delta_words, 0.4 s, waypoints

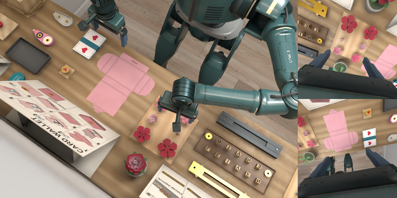R -121 869 565, 0 100 0, -83 0 56, 110. L 108 970 312, 0 100 0, -92 0 38, 101. Base. Camera 1120, 1 94 35, 100 -2 0

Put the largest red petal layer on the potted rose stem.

R right 0 L left 10 down 30 near 50 ccw 5 close 2 B500500500
